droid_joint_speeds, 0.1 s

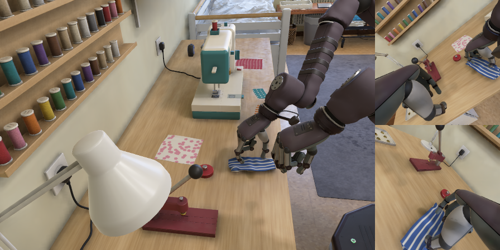R joints -5 54 19 103 -107 26 83, 660 70 38, -2 -1 -100, 91 41 -2, 35, tips 15 6 140, 15 77 141, 6 35 79, -9 32 70, -23 32 63. L joints -37 14 -53 128 -133 -3 116, 569 259 166, 0 0 -100, -100 0 0, 8, tips 15 -24 140, 15 -60 140, 6 -35 80, -9 -32 70, -22 -32 62. Torso joints 462. Camera 677 841 674, 20 -81 -55, -98 -19 -8

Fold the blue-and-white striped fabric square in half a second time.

[0.04, 0.08, -0.01, -0.02, -0.16, -0.01, 0.11, 0.70, 0.000, 0.000, 0.000, 0.000, 0.000, 0.000, 0.000, 0.000, 0.000, 0.000, 0.000, 0.000, 0.000, 0.000, 0.000, 0.00, 0.00, 0.00, 0.00, 0.00, 0.00, 0.00, 0.93, 0.000, 0.000, 0.000, 0.000, 0.000, 0.000, 0.000, 0.000, 0.000, 0.000, 0.000, 0.000, 0.000, 0.000, 0.000, 0.000]
